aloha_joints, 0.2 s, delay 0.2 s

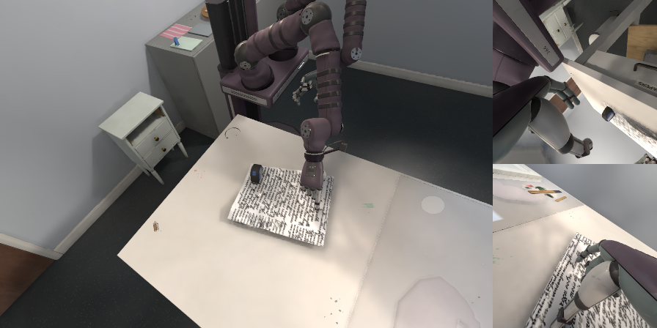R joints -18 56 -63 99 16 6 51, 579 -556 934, 21 3 -98, 23 -97 2, 81, tips 15 -24 137, 15 109 140, 6 35 80, -9 32 70, -22 32 62. L joints -16 46 13 113 63 52 115, 363 -214 1031, 16 -98 -10, 92 11 38, 67, tips 15 -1 140, 24 -83 141, 6 -83 141, -9 -32 70, -22 -32 62. Torso joints 595. Camera 664 -994 1754, -40 42 -81, 83 54 -13
[-0.271, 0.795, 0.219, 1.975, 1.103, 0.911, 2.012, 0.58, 0.015, -0.001, 0.140, 0.024, -0.083, 0.141, 0.006, -0.083, 0.141, -0.009, -0.032, 0.070, -0.022, -0.032, 0.062, -0.311, 0.983, -1.094, 1.728, 0.278, 0.101, 0.886, 0.71, 0.015, -0.024, 0.137, 0.015, 0.109, 0.140, 0.006, 0.035, 0.080, -0.009, 0.032, 0.070, -0.022, 0.032, 0.062, 0.595]

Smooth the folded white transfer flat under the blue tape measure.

[-0.271, 0.795, 0.219, 1.975, 1.102, 0.911, 2.012, 0.58, 0.015, -0.001, 0.139, 0.024, -0.083, 0.141, 0.006, -0.083, 0.141, -0.009, -0.032, 0.070, -0.022, -0.032, 0.062, -0.277, 1.025, -1.061, 1.714, 0.295, 0.067, 0.895, 0.71, 0.015, -0.024, 0.137, 0.015, 0.110, 0.140, 0.006, 0.035, 0.080, -0.009, 0.032, 0.070, -0.022, 0.032, 0.062, 0.595]
